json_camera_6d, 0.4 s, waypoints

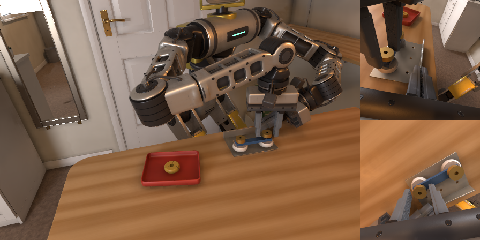R 230 30 622, 9 86 51, -98 0 17, 35. L 236 19 691, -84 52 15, -15 -49 86, 3. Base. Camera 1189, -9 -86 -51
{"right": {"position": [0.230, 0.030, 0.622], "rotation": [-0.149, 0.518, -0.842, -0.985, 0.000, 0.174], "gripper": 0.035}, "left": {"position": [0.236, 0.019, 0.691], "rotation": [-0.525, -0.697, -0.488, -0.151, -0.489, 0.859], "gripper": 0.003}, "base": [0.000, 0.000, 0.000]}

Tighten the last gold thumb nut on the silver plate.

{"right": {"position": [0.230, 0.030, 0.622], "rotation": [0.599, 0.361, -0.715, -0.795, 0.374, -0.478], "gripper": 0.035}, "left": {"position": [0.236, 0.019, 0.691], "rotation": [-0.523, -0.699, -0.488, -0.150, -0.488, 0.860], "gripper": 0.000}, "base": [0.000, 0.000, 0.000]}
